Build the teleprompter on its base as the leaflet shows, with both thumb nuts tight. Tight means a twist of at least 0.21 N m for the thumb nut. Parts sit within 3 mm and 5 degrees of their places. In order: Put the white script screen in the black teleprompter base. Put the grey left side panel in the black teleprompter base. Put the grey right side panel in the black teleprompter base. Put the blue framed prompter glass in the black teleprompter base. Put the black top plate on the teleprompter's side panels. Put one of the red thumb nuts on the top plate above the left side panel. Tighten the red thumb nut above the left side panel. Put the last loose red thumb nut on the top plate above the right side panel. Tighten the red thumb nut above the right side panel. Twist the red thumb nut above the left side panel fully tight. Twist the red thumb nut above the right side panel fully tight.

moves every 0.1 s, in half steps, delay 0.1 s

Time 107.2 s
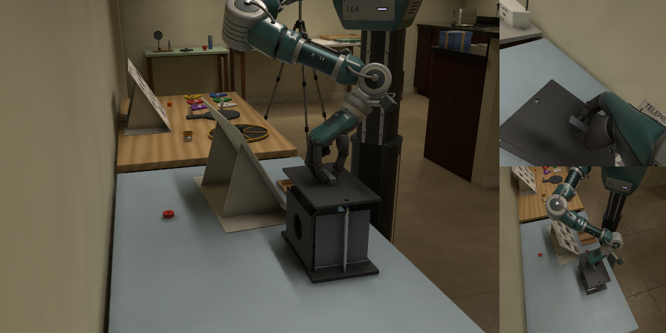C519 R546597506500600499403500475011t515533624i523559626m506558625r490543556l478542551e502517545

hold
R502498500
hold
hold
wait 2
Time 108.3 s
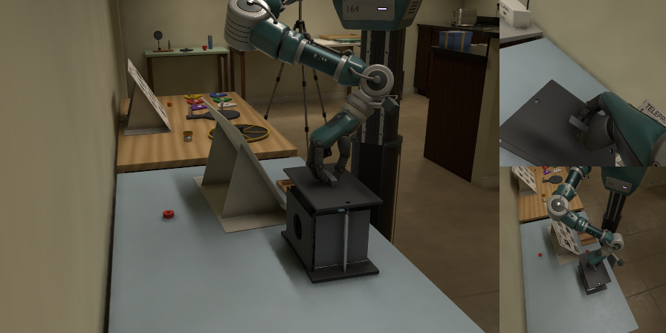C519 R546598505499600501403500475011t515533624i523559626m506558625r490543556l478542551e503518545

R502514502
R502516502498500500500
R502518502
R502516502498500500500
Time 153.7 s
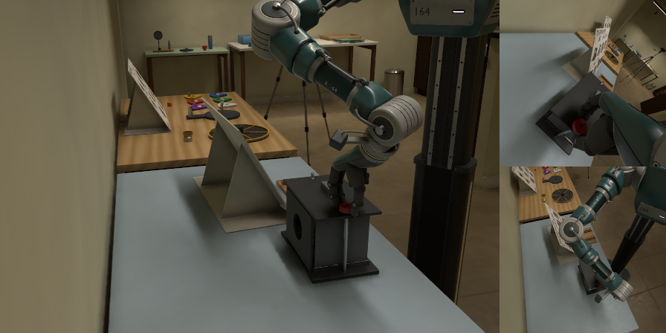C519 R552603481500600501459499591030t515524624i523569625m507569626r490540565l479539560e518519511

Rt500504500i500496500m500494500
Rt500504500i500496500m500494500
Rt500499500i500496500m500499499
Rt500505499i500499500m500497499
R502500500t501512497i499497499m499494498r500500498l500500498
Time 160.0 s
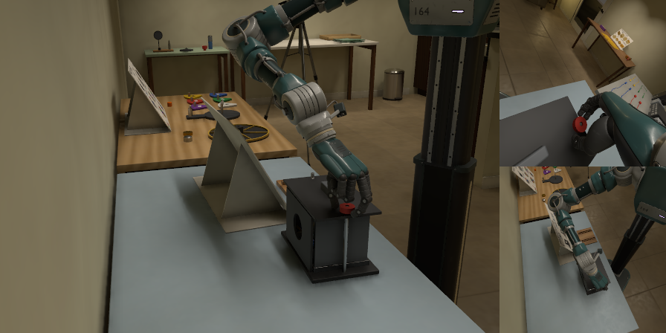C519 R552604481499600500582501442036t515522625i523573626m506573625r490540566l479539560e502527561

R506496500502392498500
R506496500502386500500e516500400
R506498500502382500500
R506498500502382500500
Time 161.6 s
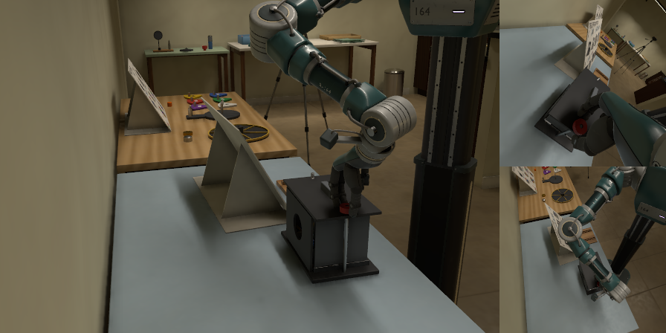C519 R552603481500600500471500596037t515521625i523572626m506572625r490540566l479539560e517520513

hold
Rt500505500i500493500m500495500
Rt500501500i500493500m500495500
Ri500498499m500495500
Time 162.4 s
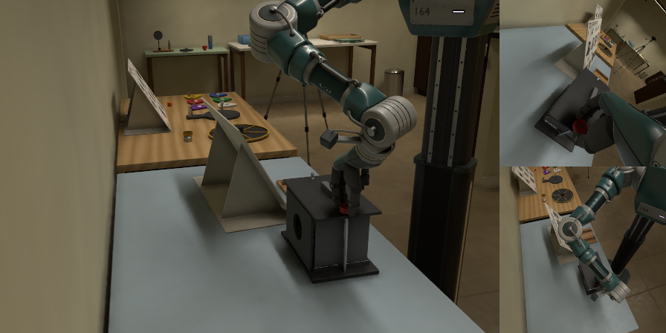C519 R552603481500600500471500596024t515527624i524564626m506566625r490540565l479539559e517520513

Rr500500497l501501497
R504498502500532500500r500500497e496504506
R506498502502578500500r500500497l500500498
R506500500500608498500m500493497r500500497l500500498
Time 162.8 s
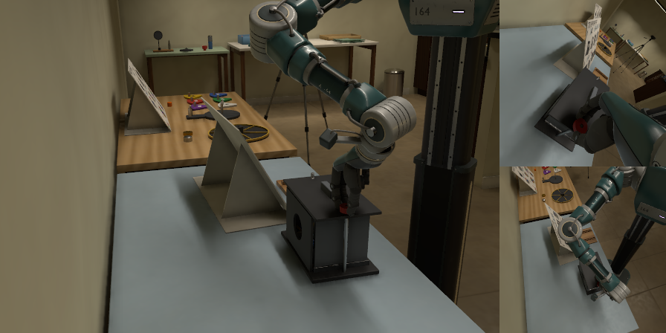C519 R552603481499600500485500599022t515528624i524564626m506566625r490540561l479540555e516522515

R506500500500616498500e472524556
R506498500498616500500r500501497l500501498
R506498498498616500500
R504498498498616500500e463510587
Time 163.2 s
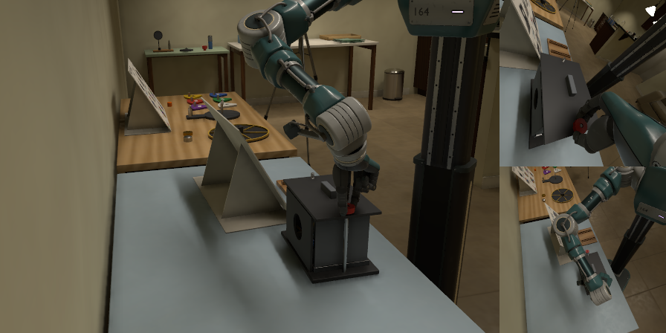C519 R552603481499600501562500579022t515528624i524564626m506566625r490541558l479540553e510526529

R504500496498616500500i498489496r499501499l500501499
R502500496498616500500
R502500496498616500500
R500500496496614500500m500493498r500501499e480496600
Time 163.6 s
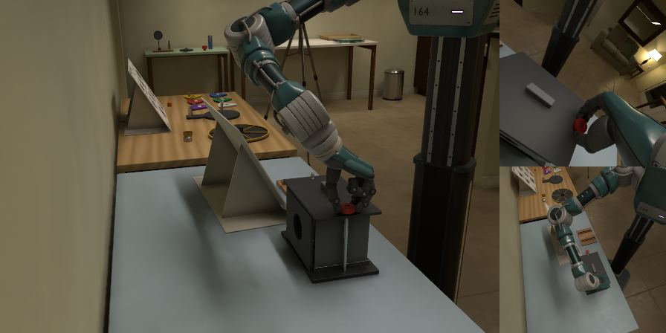C519 R552603481499600501600501509022t516528624i524564626m506565624r490542557l478541552e504528549

R500500496496610500500
R500500496498606500500e501514590
R500500496498600500500e525548594
R500502496498598502500e551576594
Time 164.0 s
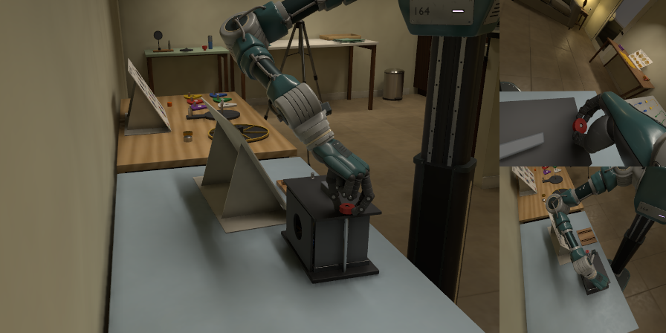C519 R553603481501600502578501437022t516528624i524564626m506565625r490542556l478542551e504531567

R498502498498598504500e567582583
R498504498498598504500
R498504498498602504500
R496504500500610504500
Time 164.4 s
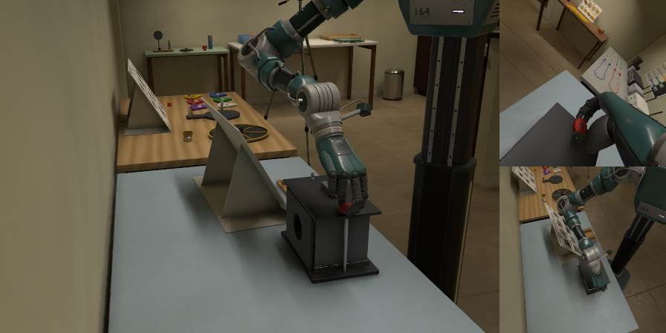C519 R553603480501600501521501402022t515527625i524563625m506565625r490542556l478542551e518547580

R496504500500618504500
R496504500500620504500
R498504502500618504500
R498504502502618504500e632568444
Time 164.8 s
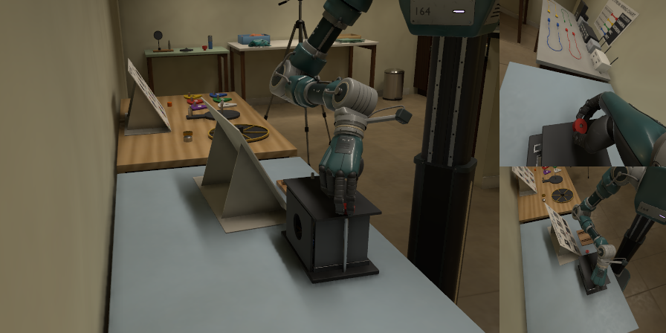C519 R553603480501600500444500417022t515527625i524563625m506565625r490542556l478542551e542565578

R498504502502618504500
R500504504502618504500e618538415
R500504504504586504500
R502504504504542502500
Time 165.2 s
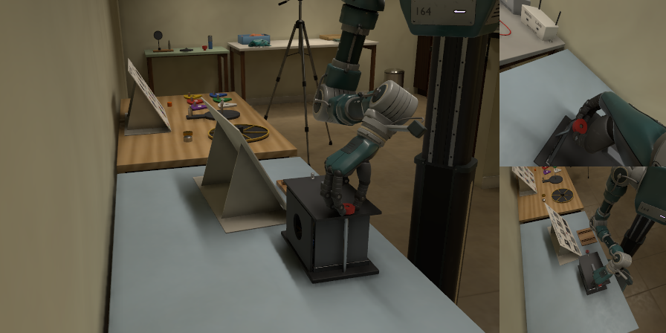C519 R552603480500600499401500484022t515527625i524563625m506565625r490542556l478542551e565573564

hold
hold
Rt502516495i499492498m500495498r500501500l500500499
Rt501508498i499496499m500498499l500500499
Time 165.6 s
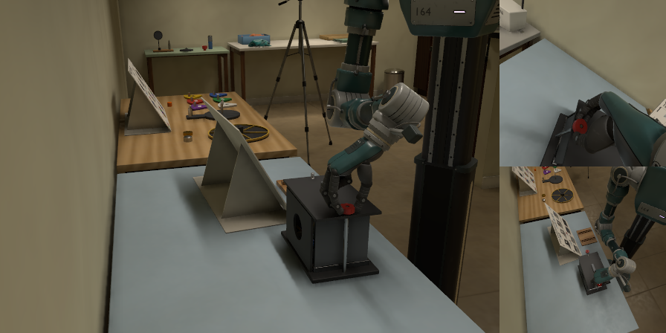C519 R552603480500600499400500493022t515527624i524563625m506565625r490543556l478542551e566573563

Rt499500500i499500500m500501500r500499500l500500501
Rt500499500i500501500r500499500l500500501
Rt500499500i500502500m500502500
Rt500499500i500502500m500502500
Rt499497500i500504500m500504500
Rt499491500i500510500m500509501r500500503l501498502
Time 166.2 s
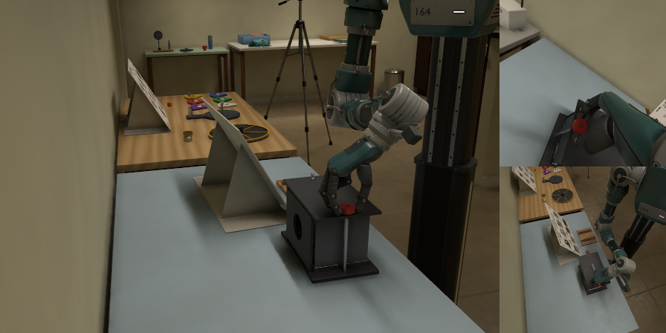C519 R552603480500600500400500493028t516524625i524566626m506567625r490542556l478541552e566573563

Rt499489500i500511500m500509501r500499504l501499503
Rt499490499r500499507l501499506
Rt500493499i500504500l501499504
Rt500499500i500503500r500499505l500499504
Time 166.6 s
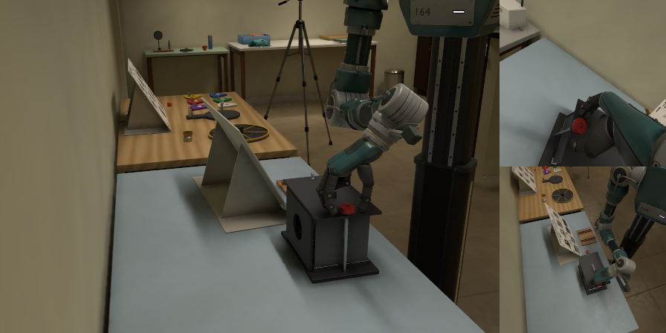C519 R552603481500600500400500493048t514513624i524576626m506576625r490541562l479540556e566573563

Rt501503501m500501500r500500502
R502480502500490500500m500502500r500500502
R502454504500476500500t500503500
R501442512500458500500i500499500m500501500
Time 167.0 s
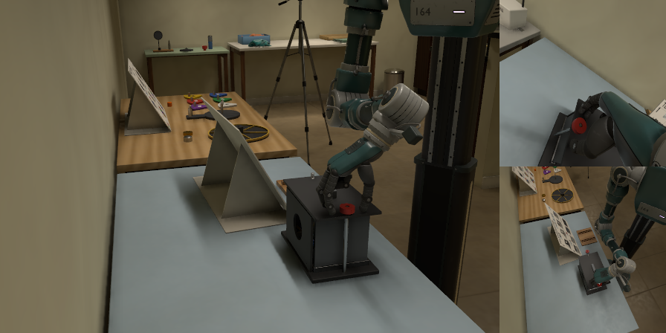C519 R552601481500600500401500489048t515515625i524579625m506578625r490540566l478539559e564573564

R500448526500446500500m500499500
R497466542500438500500m500499500e428474578
R496484554502436500500i500499500e419462595
R497496558502436500500e418450605
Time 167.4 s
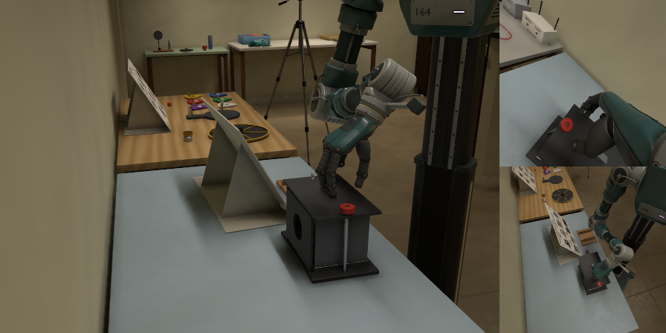C519 R551592487500600501412500452047t515516624i524578626m506577625r490540566l478539559e550568578

R497500558500438498500e420436605
R496502556500438498500e418422603
R494504557500438498500e415406597
R495504559500438498500e416390587
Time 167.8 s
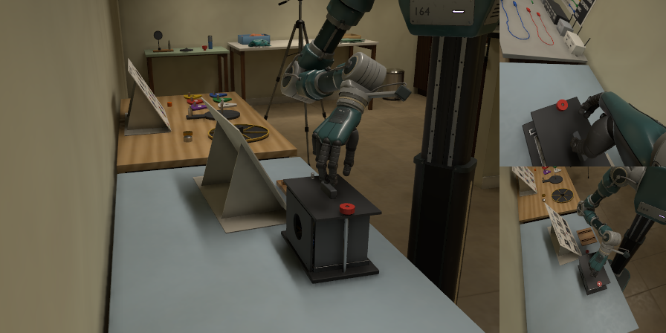C519 R550592499500600501442501419046t515516624i524577626m506577625r490540566l478539559e534553598

R495504559500438498500e420378576
R497504558500438500500e425372562
R496504556500438500500e433372547
R494504557500438498500
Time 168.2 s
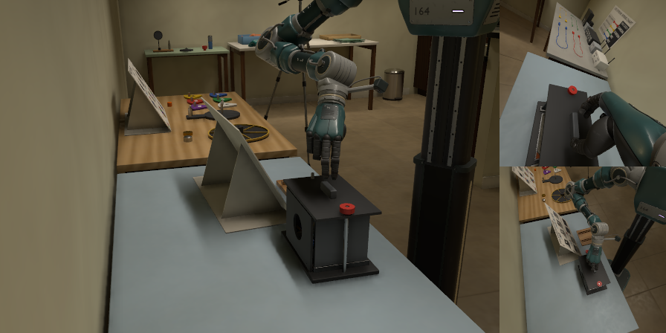C519 R549593511499600501482501402046t515516624i524577626m506577625r490540566l478539559e519529610

R494504557502436498500
R493506559502436498500
R494504557500438498500
R492504555500440498500
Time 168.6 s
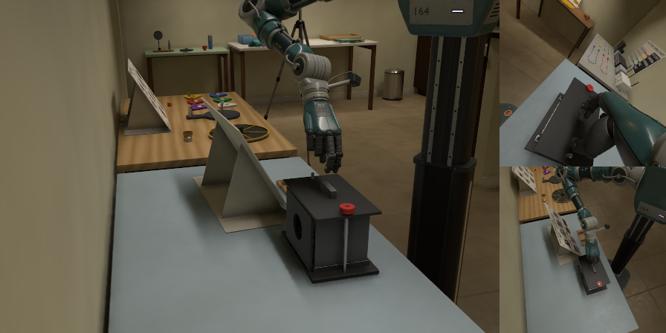C519 R548594523500600502527502404046t515516624i524577626m506577625r490540566l478539559e511508613

R494504553500444500500
R494504551500444500500
R496504552500442500500
R498506552500440498500
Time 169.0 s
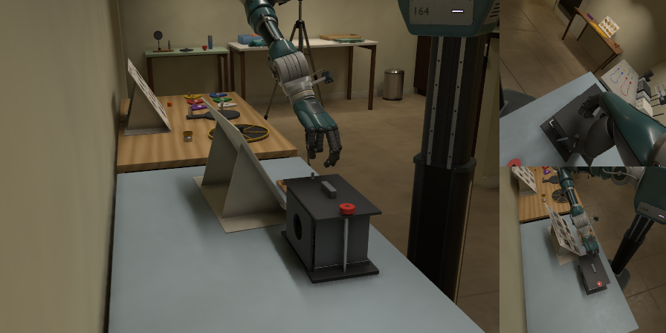C519 R546595534499600501563502422046t515516624i524577626m506577625r490540566l478539559e510499614

R498508554502438498500
R498512554502436498500
R498518554500436500500
R500524552500436500500
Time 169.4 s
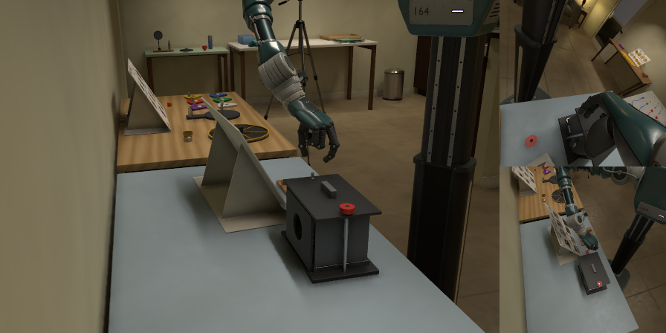C519 R545597545500600501590501456046t515516624i524577626m506577625r490540566l478539559e510498614

R500532548502436500500
R497538542502436500500
R499546534502436500500
R498550526502436500500
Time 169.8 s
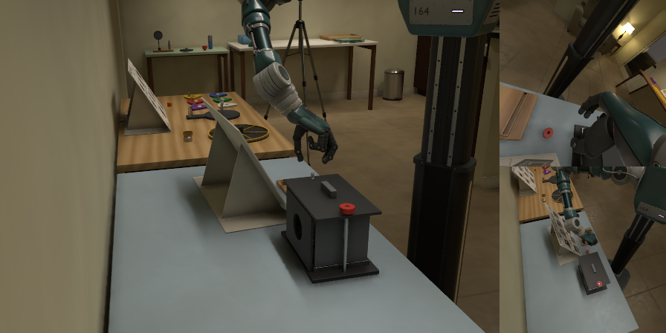C519 R544602554500600501600500494046t515516624i524577626m506577625r490540566l478539559e510503613

R500554520502436500500
R501556514502438500500e499562466
R503562508502442500500e499562460
R502570504500452502500
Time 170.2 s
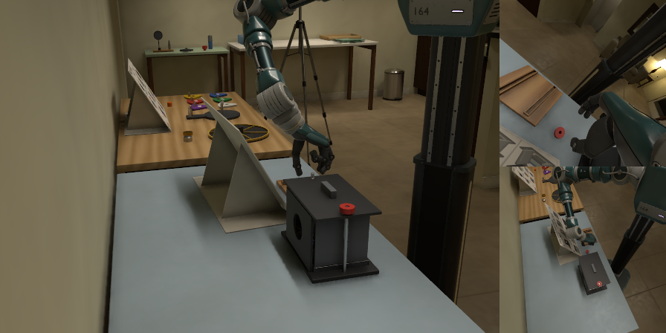C519 R543615559500600501591499542046t515516624i524577626m506577625r490540566l478539559e510519605

R502580502500474502500
R502572502
R502542502
R502514500
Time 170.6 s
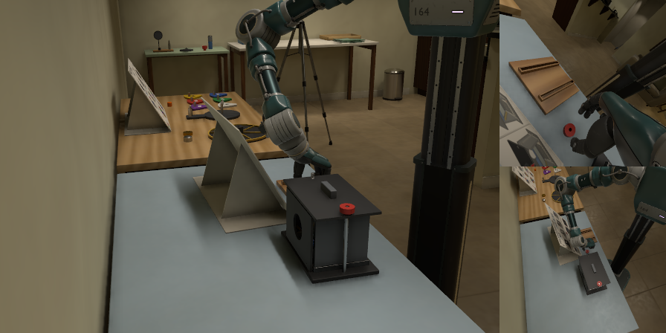C519 R543630559500600501582500557046t515516624i524577626m506577625r490540566l478539559e512529600

R502500500500500500500
hold
hold
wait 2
R506514502498500500500
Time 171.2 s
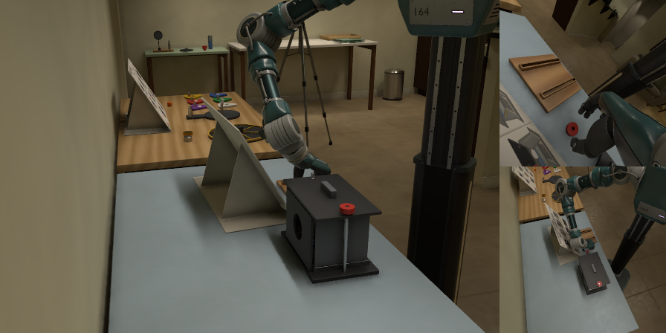C519 R543630559500600501582499557046t515516624i524577626m506577625r490540566l478539559e512529600

R508530501
R508540501498502500500
R504538500
R502530500
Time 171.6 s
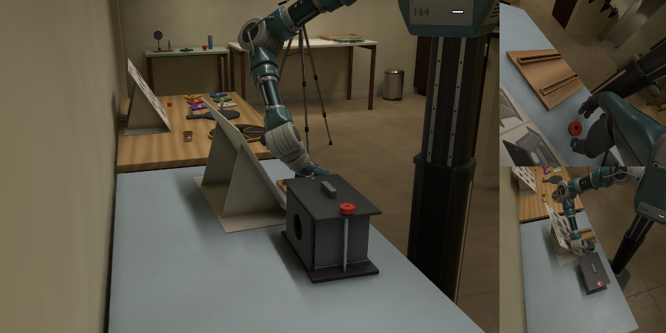C519 R544637560500600500583500556046t515516624i524577626m506577625r490540566l478539559e514533598

R502520500
R502510500
hold
hold
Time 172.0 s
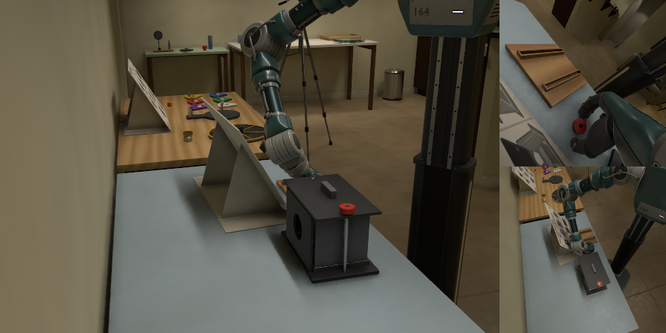C519 R544640559500600500583500556046t515516624i524577626m506577625r490540566l478539559e514535597

hold
Rt500505500i500495500m500495500
hold
Ri500495500m500495500
Rt500504500i500494500m500495500
Rt500504500i500494500m500495500
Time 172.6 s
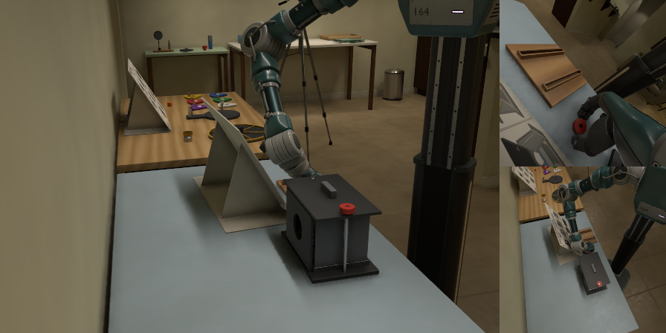C519 R544640560500600500583500556036t515521624i524572626m506572625r490540566l478539559e514535597

Rt500504500i500494500m500495500
Rt500504500i500494500m500495500
Rt500504500i500494500m500495500
Rt500499500i500499500m500494500
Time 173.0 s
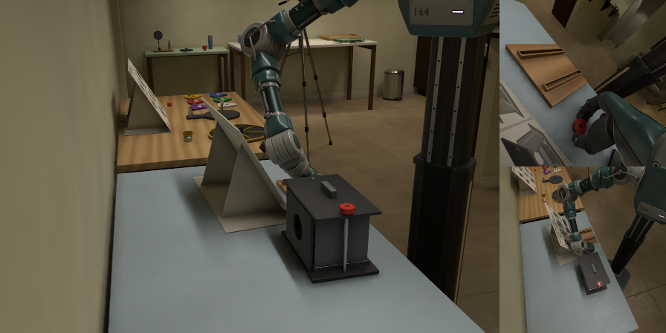C519 R544640560500600500583500556025t515525625i524564626m506565626r490540566l478539559e514535597

Rt500505499i499497499m500498499
Rt501513497i499495498m500497498r500500497l501500498
Rt501515496i499494498m500497497
Rt501513497m500495498r500500497l501501497
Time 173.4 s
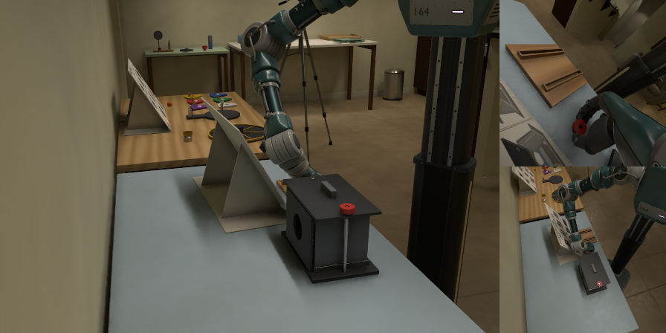C519 R544640560500600500583500556023t515526624i524563625m506564625r490540564l479539558e514535597

Rt501513497i499492498m500493498r500500497
Rr500500497l501500498
Rr500500497l500500498
Rt501514497r500500497l500500498
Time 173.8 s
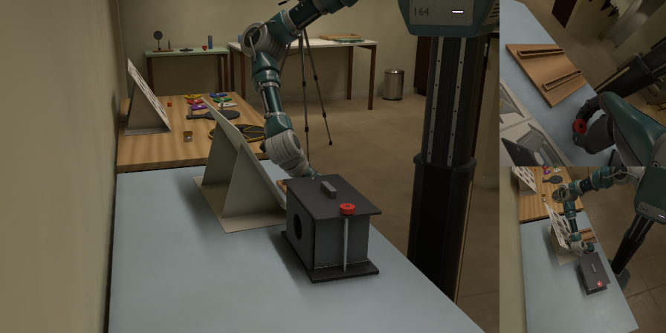C519 R544640560500600500583500556022t515526624i524563626m507564625r490540561l479540555e514535597

R502496500m499493497l500500498
R502490500t502515496r500501497l500501498
R502480500l500501498
R502470500t502516496i498492498
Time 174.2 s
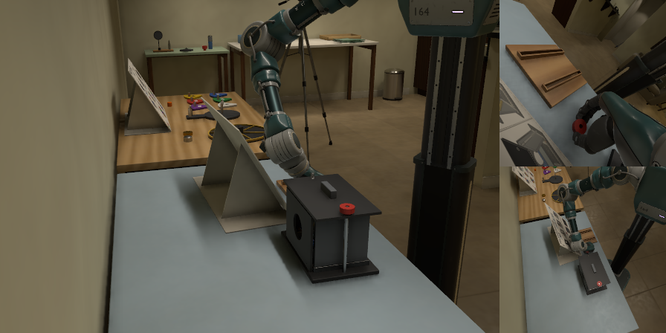C519 R544639560500600500583500556022t515526624i524563626m506564625r490541558l479540552e514533598

R504472500i498491497r499501499l500501499
R502484500m500493497
hold
Rt501517495r500502499
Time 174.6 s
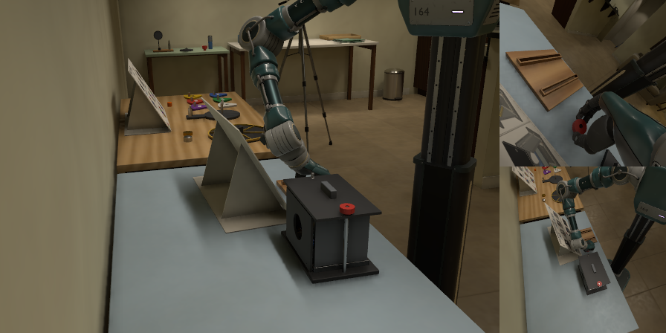C519 R544634560500600500583500556022t515526624i524563625m506564625r490542556l478542551e513531599

hold
R504482500500492500500t501518495m500492497
R504452500500478500500
R502426496500464500500
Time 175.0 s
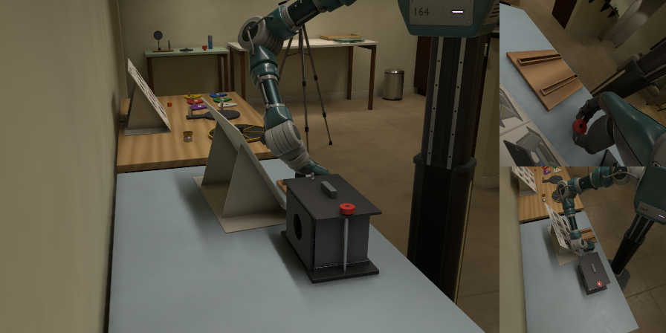C519 R544632559500600500581500559022t515527624i524563625m506564625r490543556l478542551e512530600

R501418492500452500500
R501418482502446500500
R500420474502444502500
R499424462502444502500
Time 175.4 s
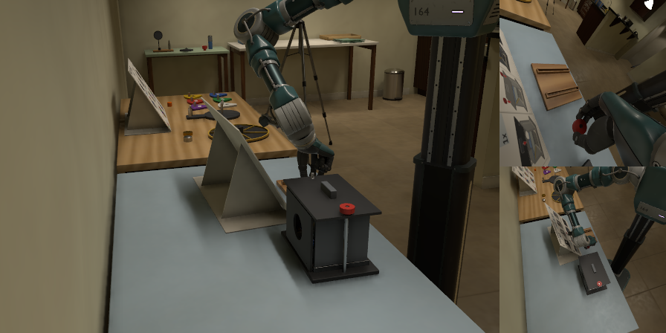C519 R543616557500600500557500582022t515527624i524563625m506564625r490543556l478542551e509526597

R498430454502444500500
R498436444502444500500
R495444436500444500500e480508427
R495450430500446500500e473496412
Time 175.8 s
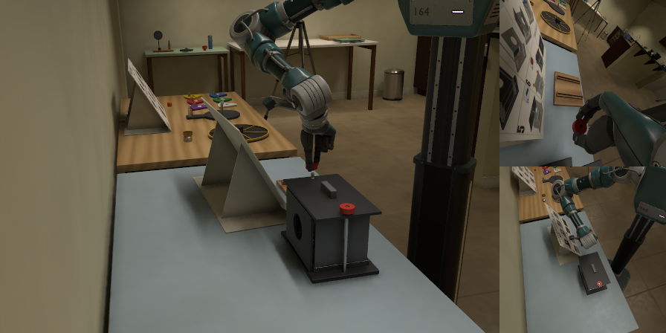C519 R542602547500600500521500598022t515527624i524563625m506564625r490543556l478542551e506528586

R494454428502446502500e470488404
R495464434502450502500e477486412
R498478448500460500500e482480427
R500490468500474500500e486478451
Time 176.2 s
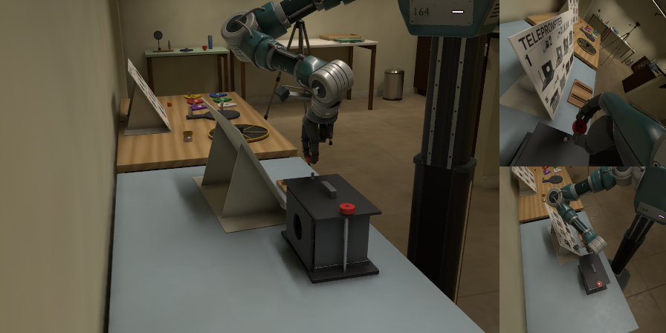C519 R541594533500600500484500599022t515527624i524563625m506564625r490543556l478542551e501526568

R501498486500486500500e492484473
Re495488488
hold
hold
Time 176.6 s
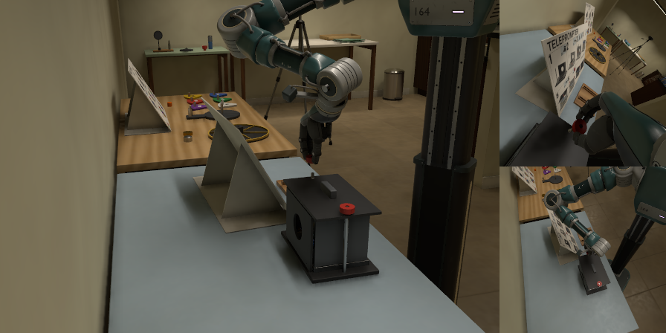C519 R540593530500600500475500597022t515527624i524563625m506564625r490543556l478542551e500523564

hold
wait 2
R504516500e500498494
R506532500500502502500e499496484
R506532500e499496482
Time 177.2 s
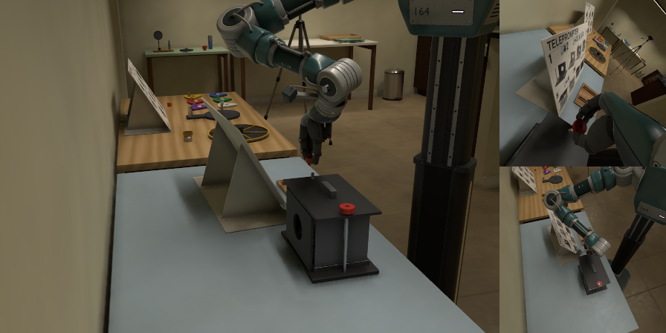C519 R540595530500600500475500597022t515527624i524563625m506564625r490543556l478542551e500523562

R504520500e497494486
R504510502e495492492
R504506502e495490492
R504504502e495488492
